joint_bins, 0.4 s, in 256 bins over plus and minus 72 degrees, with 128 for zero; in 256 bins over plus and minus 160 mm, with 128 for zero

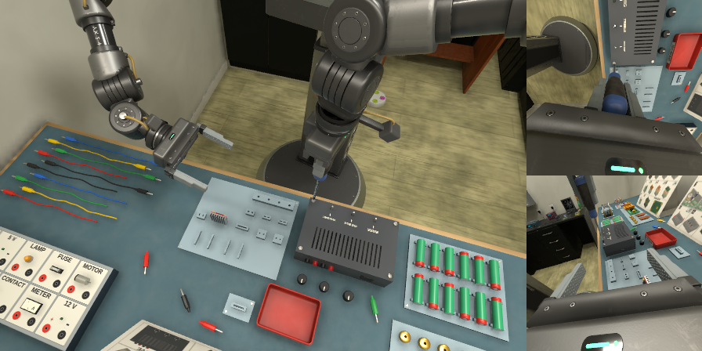R joints 81 39 -123 91 12 40 -113, 513 -85 165, -11 96 -26, 99 11 0, 110. L joints 114 18 -114 121 -65 11 97, 437 130 227, 0 0 -100, 100 -6 0, 29. Torso joints 780. Base. Camera 777 200 719, -45 -28 -85, -50 86 -2

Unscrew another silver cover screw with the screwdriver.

128 128 128 128 128 128 128 255 130 127 125 128 131 129 53 0 127 128 128 128
